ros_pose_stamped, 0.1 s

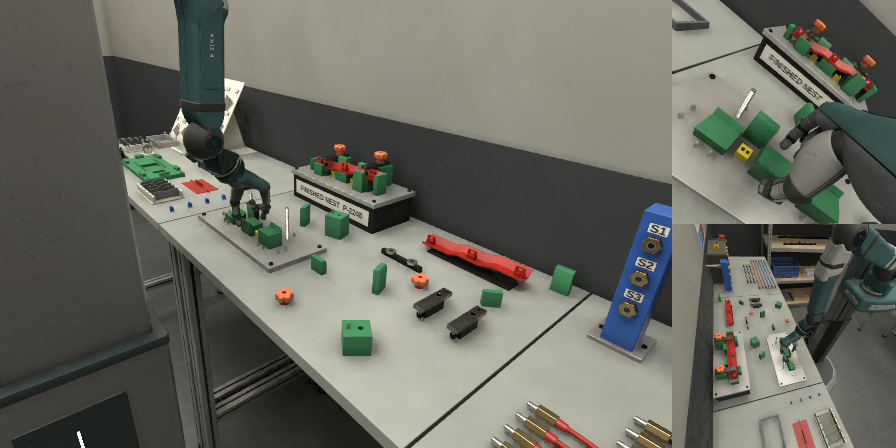R 151 -429 36, 10 1 -100, 3 -100 -1, 30, tips 15 16 124, 15 78 125, 7 43 74. Base. Camera -683 -9 445, 71 -57 -42, -62 -79 3
pose: {position: {x: 0.1508, y: -0.4292, z: 0.0365}, orientation: {x: -0.999, y: -0.015, z: -0.049, w: 0.003}}
gripper: {position: 0.0296}
thumb: {thumb_x: 0.0153, thumb_y: 0.0159, thumb_z: 0.1244}
index: {index_x: 0.0153, index_y: 0.0779, index_z: 0.1254}
middle: {middle_x: 0.0066, middle_y: 0.0431, middle_z: 0.0738}
base: {forward: 0.0000, left: 0.0000, turn_left: 0.000}

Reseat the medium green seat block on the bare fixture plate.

pose: {position: {x: 0.1507, y: -0.4293, z: 0.0305}, orientation: {x: -0.999, y: -0.014, z: -0.048, w: 0.003}}
thumb: {thumb_x: 0.0154, thumb_y: 0.0156, thumb_z: 0.1244}
middle: {middle_x: 0.0066, middle_y: 0.0434, middle_z: 0.0735}
base: {forward: -0.0002, left: 0.0000, turn_left: -0.001}
